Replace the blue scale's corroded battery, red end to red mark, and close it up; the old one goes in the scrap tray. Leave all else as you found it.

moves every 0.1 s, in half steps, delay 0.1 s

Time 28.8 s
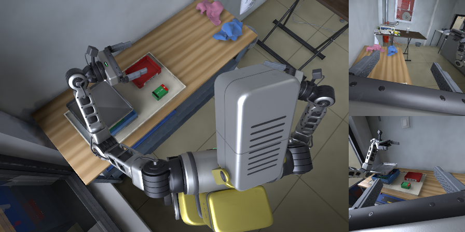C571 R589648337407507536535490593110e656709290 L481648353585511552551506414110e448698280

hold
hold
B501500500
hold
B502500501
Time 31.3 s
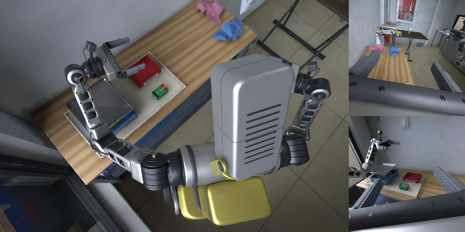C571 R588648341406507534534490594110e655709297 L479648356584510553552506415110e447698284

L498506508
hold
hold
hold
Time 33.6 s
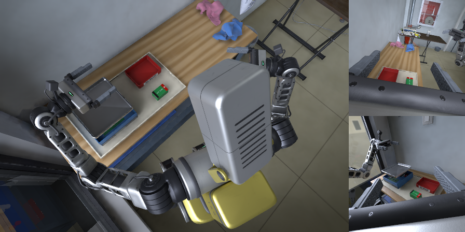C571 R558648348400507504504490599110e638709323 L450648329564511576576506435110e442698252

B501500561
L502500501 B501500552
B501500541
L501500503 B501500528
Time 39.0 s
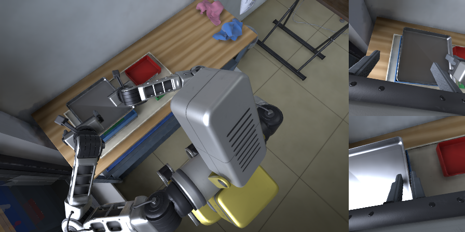C571 R450704345456577546572500570004e540673348 L428678299455572553576500565110e438684216

hold
hold
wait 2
R497480497
R497460497
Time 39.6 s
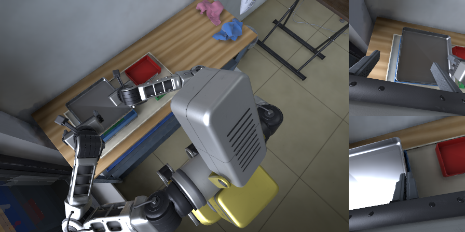C571 R450704345456577546572500570002e540673348 L428678299455572553576500565110e438684216

R499450497
R502452501
R500470500
R498488499
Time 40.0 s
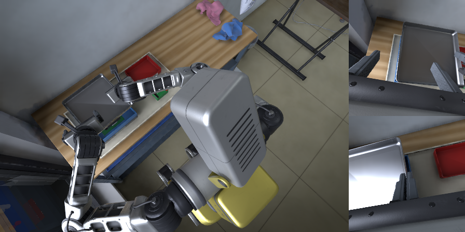C571 R450694345456577546571499570002e539669348 L428678299455572553576500565110e438684216

hold
R500498500498500504500
hold
hold
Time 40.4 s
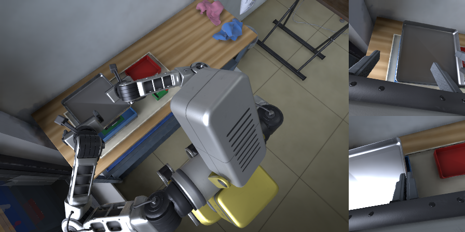C571 R450694345456577546571500570002e539668348 L428678299455572553576500565110e438684216

R522498519
R548498540
R571500561
R586502572
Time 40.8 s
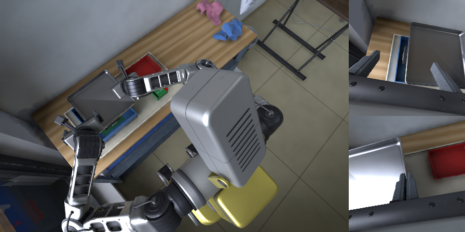C571 R457694351455577546571500570002e544669353 L428678299455572553576500565110e438684216

R593502580
R595500581 L501502503495506502488
R597500582 L504512515473532512500
R596500584 L506524529450560523475e481462533
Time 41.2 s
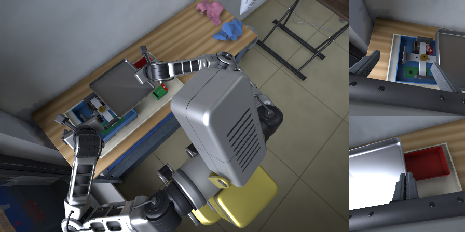C571 R478694368455577546571500570002e565672365 L428679300457573552580504560098e438684216

R596502584 L506528536440574525500e479458541
R595500581 L506528536441580523487e485462548
R593500580 L508528535444586521500e488464545
R595502581 L508528535449588516487e490460546
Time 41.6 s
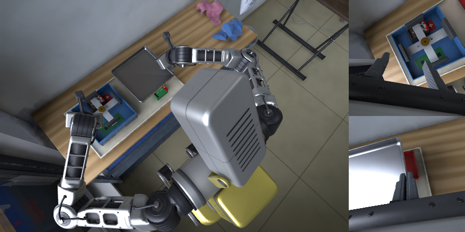C571 R499695386455577545571500570003e590672370 L430685308468587538594535498072e434676225

R595502581 L507526534453590511500e496468553
R595498581 L507526534455594508492e497464549
R595500581 L507530534458596505500e501468551
R595500581 L507530532463598503500
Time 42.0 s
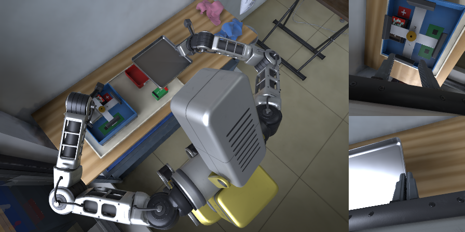C571 R521695404455577545571500570003e612669368 L431691315482596521563528428051e433667236

R595502581499502502500 L508532530470600499500
R591508579 L506532531473600496497
R582536571 L506534531475600493500
R570566558499502502500 L505532527480592491500
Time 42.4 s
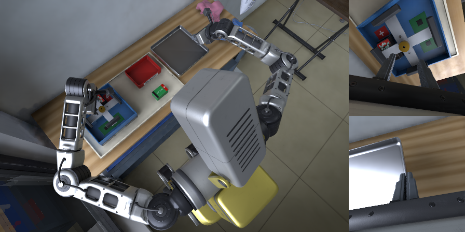C571 R541697422455577546571500570003e627666362 L433698322495600506494506400048e435664248

R552594541 L504520515490556493500
R532606526
R521596516 L498500499500502500500
R515572511
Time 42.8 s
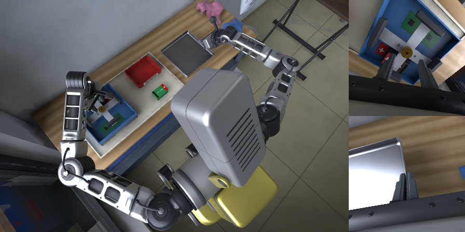C571 R552719431455577546572500570003e631668359 L433702325500600500461500408048e437664255

R507538503
hold
hold
hold
hold
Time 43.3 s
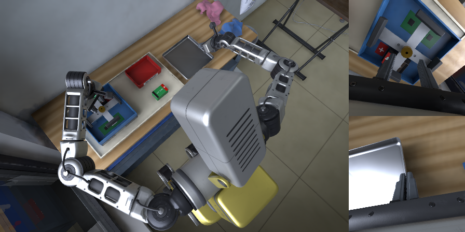C571 R553726432455577546572500570003e630671359 L433702325500600500461500408048e437664255

hold
R498496499
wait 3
L503512499500546500503
R499500497 L504526500500590500496
R499508497 L505532498500602500500
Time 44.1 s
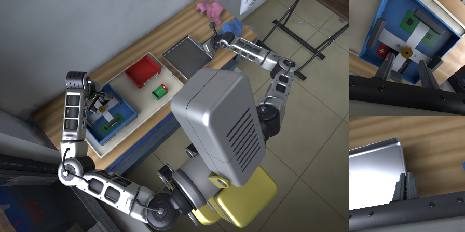C571 R553726432455577546572500570003e630671359 L433703325500600500449500414051e437664255

R501518498 L503532497500596500500
R501524498 L503532499500560500500
R500522500e495502502 L502532501
R498512499e497498503 L500520500
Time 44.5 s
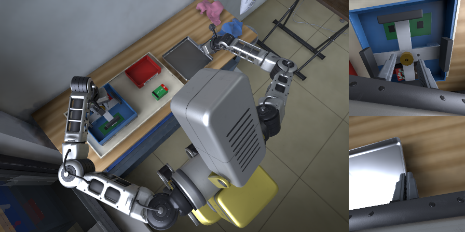C571 R553730432455577546572500570003e630672359 L434710325500600500407500463044e437666254

R498504499500498500540 L500506500500500500460
R501502498500500500540 L500500500500500500460
R501500498500500500540 L500500500500500500460
L502500501500500500490
